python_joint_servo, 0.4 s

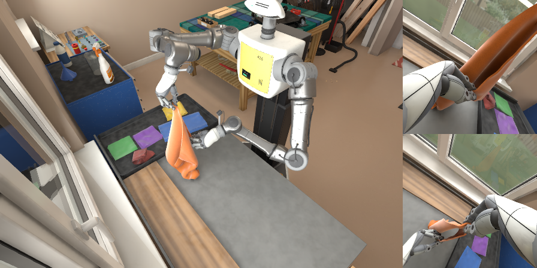R joints 92 42 -61 112 78 -99 88, 603 -15 421, -21 1 -98, 98 -1 -21, 0, tips 17 44 135, 26 59 137, 6 57 135, -11 51 132. L joints 20 32 -59 123 -27 -60 139, 556 10 188, 46 -79 -40, -87 -50 0, 0, tips 17 -42 136, 26 -55 136, 7 -56 137, -11 -52 131. Torso joints 763. Base. Camera 943 739 1061, -37 -59 -72, -81 59 -7
right.servo_j([1.602, 0.731, -1.068, 1.956, 1.363, -1.723, 1.528])
right.gripper.move(0.000)
right.move_thumb(0.017, 0.044, 0.135)
right.move_index(0.026, 0.059, 0.137)
right.move_middle(0.006, 0.057, 0.135)
right.move_ring(-0.011, 0.051, 0.132)
left.servo_j([0.347, 0.562, -1.032, 2.152, -0.463, -1.046, 2.424])
left.gripper.move(0.000)
left.move_thumb(0.017, -0.042, 0.136)
left.move_index(0.026, -0.055, 0.136)
left.move_middle(0.007, -0.056, 0.137)
left.move_ring(-0.011, -0.052, 0.131)
torso.move(0.763)
base.move(0.000, 0.000, 0.000)

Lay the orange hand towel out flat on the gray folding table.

right.servo_j([1.642, 0.737, -1.090, 1.950, 1.390, -1.752, 1.634])
right.move_thumb(0.020, 0.070, 0.124)
right.move_index(0.022, 0.041, 0.130)
right.move_middle(0.006, 0.049, 0.132)
right.move_ring(-0.011, 0.052, 0.132)
left.servo_j([0.459, 0.735, -1.037, 2.327, -0.194, -1.172, 2.296])
left.move_thumb(0.020, -0.068, 0.126)
left.move_index(0.022, -0.041, 0.131)
left.move_middle(0.006, -0.048, 0.132)
